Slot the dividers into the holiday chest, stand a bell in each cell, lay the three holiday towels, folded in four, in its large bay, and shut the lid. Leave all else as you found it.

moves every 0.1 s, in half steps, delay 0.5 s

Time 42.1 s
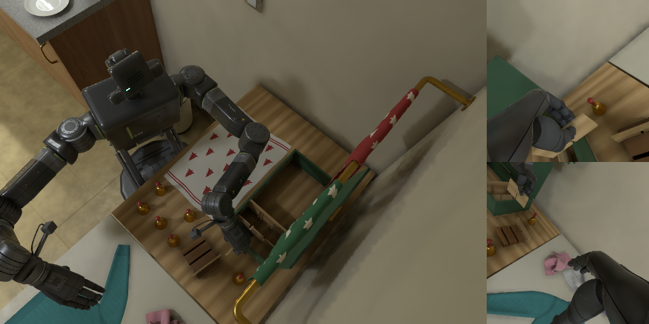C565 R407745265499600501591502458096t515488623i521606624m504606625r487607622l472604602e338742313 L520775300499600500428499570000t515459623i523444625m506445625r490458556l478458551e531748390

L525514517
L511506511
hold
L500498503
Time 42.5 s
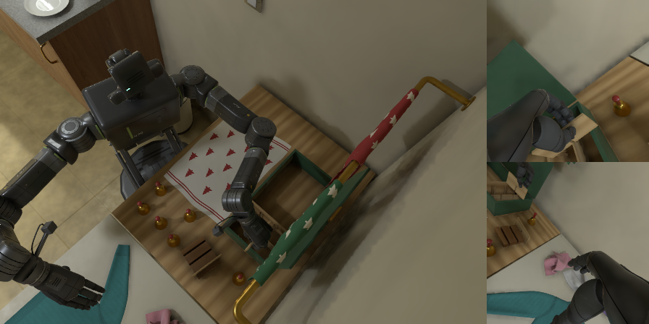C565 R408745265499600501591501458096t515488623i521606624m504606625r487607622l472604602e338742313 L535777304499600500425499566000t515459623i523444625m506445625r490458556l478458551e537749397

hold
hold
L500500503496502496500
L497502503490508484500
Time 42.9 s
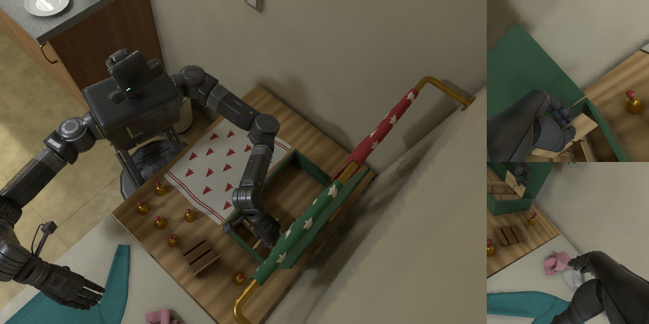C565 R408745265499600501591502458096t515488623i521606624m504606625r487607622l472604602e338742313 L540779307500600500425500566000t515459623i523444625m506445625r490458556l478458551e538751399

L496504504489510483500
hold
L499502504
L497504503
L500508503
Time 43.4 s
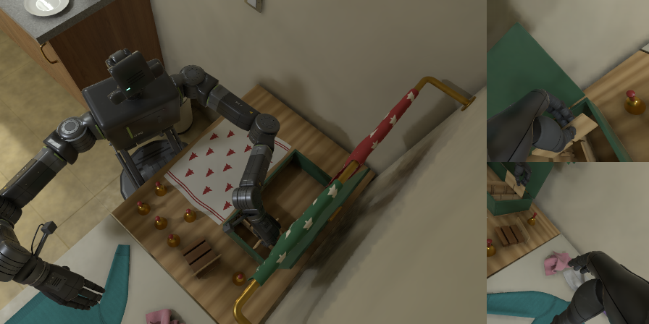C565 R407745265499600501591502458096t515488623i521606624m504606625r487607622l472604602e338742313 L540779307502600498425503566000t515459623i523444625m506445625r490458556l478458551e539752401

L500510503
L500512503
L500510503
L501508501
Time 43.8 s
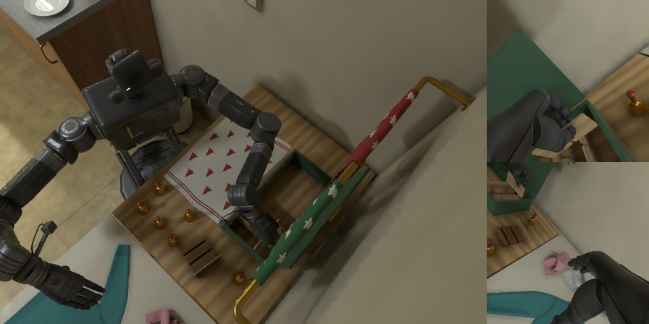C565 R407745265499600501591501458096t515488623i521606624m504606625r487607622l472604602e338742313 L540780307508599494428510569000t515459623i523444625m506445625r490458556l478458551e540753402

L501508501
L499510501
L499506501
hold
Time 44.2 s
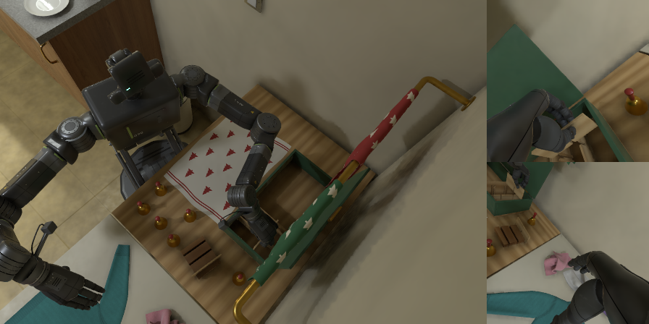C565 R408745265499600501591502458096t515488623i521606624m504606625r487607622l472604602e338742313 L540783307508599494428510569000t515459623i523444625m506445625r490458556l478458551e540754402

L500498503
hold
hold
L501498501t501482493r500499500
